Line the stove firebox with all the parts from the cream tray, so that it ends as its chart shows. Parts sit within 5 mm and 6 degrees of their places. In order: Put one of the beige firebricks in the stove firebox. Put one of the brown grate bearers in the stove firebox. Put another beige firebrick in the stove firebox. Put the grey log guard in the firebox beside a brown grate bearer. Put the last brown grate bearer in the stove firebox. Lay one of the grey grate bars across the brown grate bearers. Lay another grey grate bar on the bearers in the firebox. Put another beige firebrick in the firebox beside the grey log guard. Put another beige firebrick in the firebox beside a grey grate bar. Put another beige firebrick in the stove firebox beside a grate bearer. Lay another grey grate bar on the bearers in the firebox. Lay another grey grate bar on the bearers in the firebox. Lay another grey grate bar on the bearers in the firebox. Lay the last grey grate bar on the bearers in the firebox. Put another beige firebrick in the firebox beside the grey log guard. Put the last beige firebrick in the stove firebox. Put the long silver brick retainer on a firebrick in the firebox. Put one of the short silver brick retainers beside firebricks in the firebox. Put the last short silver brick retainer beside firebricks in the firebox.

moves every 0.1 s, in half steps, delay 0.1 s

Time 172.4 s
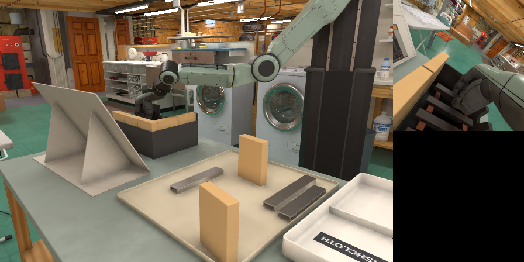C516 R443576540490599507435488575008t519543649i531569650m507571649r487552567e559520518

R500508500
R502506500
R504504498
R502506498
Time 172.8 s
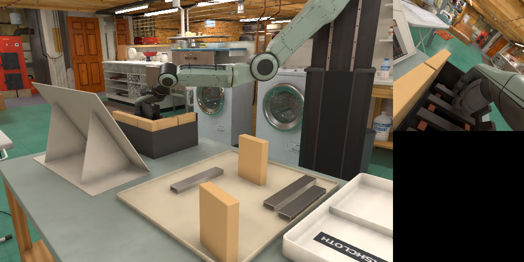C516 R443578540491599507435489575008t519543649i531569650m507571649r487552567e558519518

R500508500
R502506500
R502504500
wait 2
R502506500t503517495i498491497m500492497
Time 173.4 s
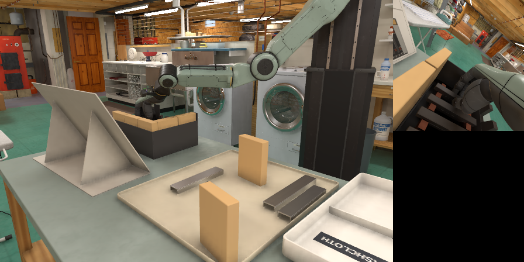C516 R443579540491599507435489575008t519543649i531569650m507571649r487552567e557518518

R504504498t499500500i500499500m500499500
Rt500499500i500501500m500501500
R504502498
Rt500498500i500500499m500500499
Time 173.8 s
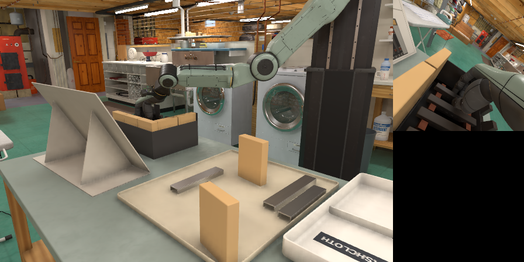C516 R443579540491599507435489575010t519543649i531571651m507573650r487552567e558519518

R504500498i500500499m500500499
R504496498t500493500i499503499m500503499
R502492498t499492500
R502482498t499492500
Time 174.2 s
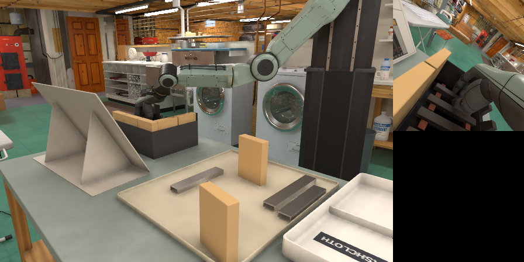C516 R443578540491599507435489575012t520543648i531573650m507575650r487552567e558519518

R502470496
R512458486500494500500t500496500
R524450474500488498500t500499500m500499500r500499503
R537448461500482498500t501502500m500498500r500498506
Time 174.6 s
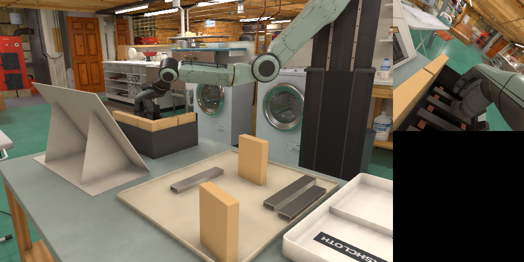C516 R444572538490599507434489574022t519535648i531575650m507577649r487552567e560521517

R545450449498476498500m501498500r500499506
R551452441498472496500i500499500r500499507
R559448433498468496500r500499506
R565448423498466496500r500498505
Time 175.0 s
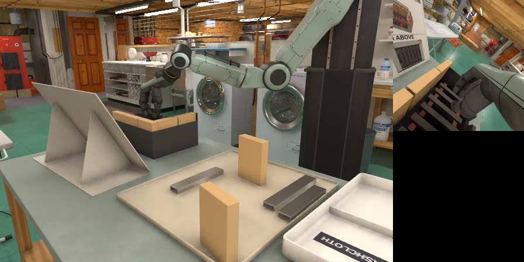C516 R454561527490599505422490561019t519537648i531575650m508575649r487550574e569528515

R571454415500464496500r500499503
R576462411500462494500r500499502
R580472407498460494500
R580482407498462494500
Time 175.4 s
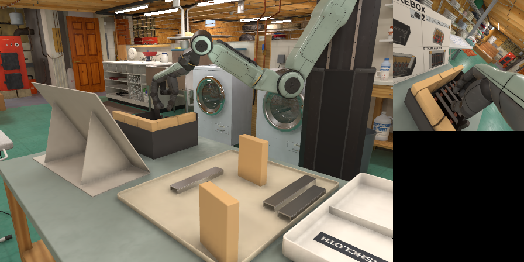C516 R470550509491600503408491538019t519537648i530575650m508575649r487549579e581535512

R582490407498462494500
R582496407498462496500
R580498407500464496500
R580498407500464494500
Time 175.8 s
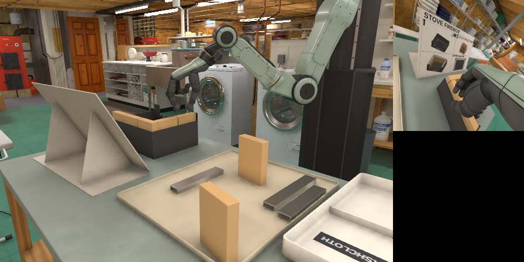C516 R488547489493600500401493510019t519537648i531575650m508575649r487548580e592540510

R580500407498462494500
R580504407500462494500
R582504407500462496500
R584504407500464496500
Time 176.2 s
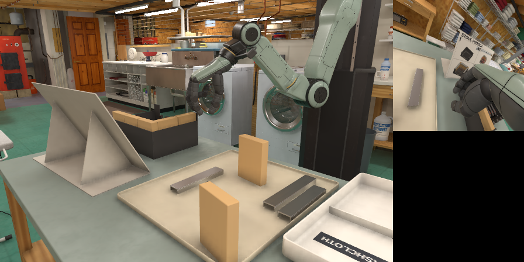C516 R506547468496600500402496482019t519537648i531575650m508575649r487548580e601542507

R582504405500464496500
R578506407500464496500
R573512415500466496500
R563518427500472496500
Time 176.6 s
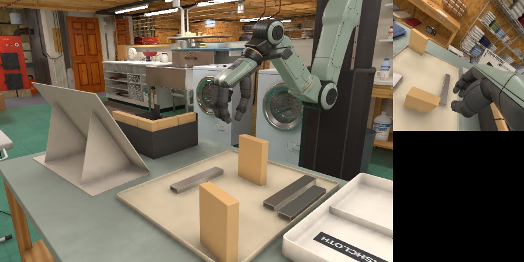C516 R524548448497600500410498456019t519537648i531575650m508575649r487548580e607544505

R543524451498482496500
R522524472498488498500
R508514488
hold
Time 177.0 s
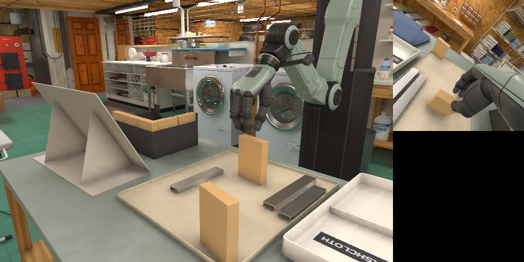C516 R535553437499600501418499442019t519537648i531575650m508575649r487548580e611544504

R500502500
hold
hold
R502508500t500499501i500502500m500502501
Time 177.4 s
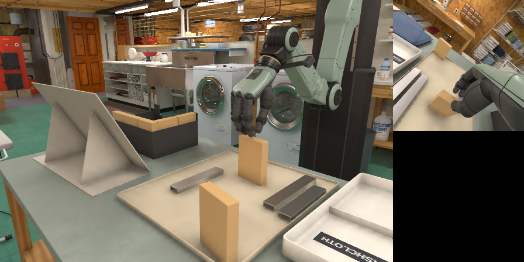C516 R535554436499600500419499442019t519537648i531575650m508575649r487548580e611544505

R502516500t500495501i500505500m500505501
R502520500t500492500i500509500m500509500
R502520498t500493500
R502526498
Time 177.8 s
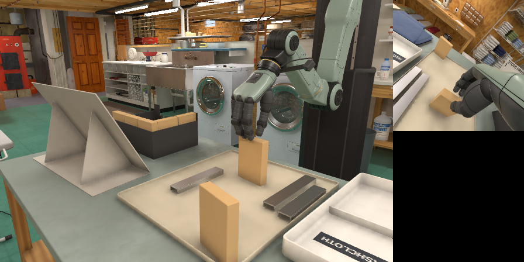C516 R535557436499600500419500442027t519533649i531579650m508580650r487548580e613545506

R502530500t500498500
R500520502
hold
R500500500
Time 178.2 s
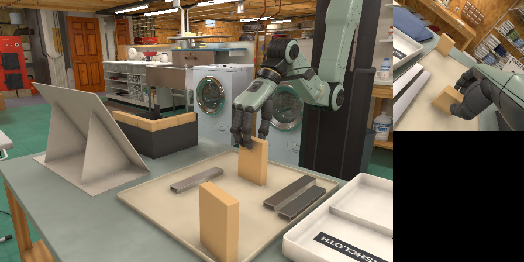C516 R536562436499600500419500442036t519529649i531584650m508584649r487548580e615545508

hold
Rt500503500i500498500m500499500
Rt500506500i500495500m500496500
R498500502i500495500
Rt500505500i500495500m500496500
Rt500504500i500495500m500496500
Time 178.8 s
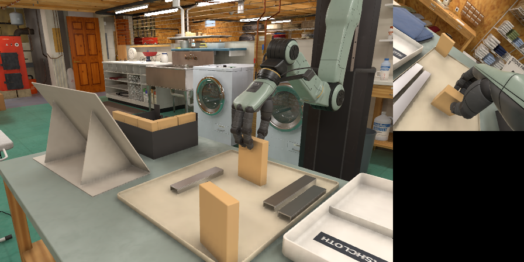C516 R535562436499600500419499442028t519533649i531580650m508581650r487548580e615545508

Rt500504500i500495500m500496500
Rt500499500i500499500m500496500
Rm500495500
Rt501508498i499495499m500498499
